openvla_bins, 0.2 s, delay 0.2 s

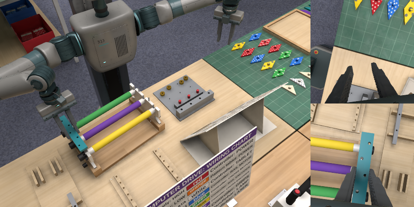R -326 114 1045, 20 77 61, -78 50 -37, 29. L 350 -321 1354, 5 64 76, 86 36 -37, 45. Base. Camera 1902, -6 -65 -76

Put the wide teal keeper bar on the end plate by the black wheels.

128 128 129 128 128 128 38 128 128 128 128 128 128 90 128 128 128
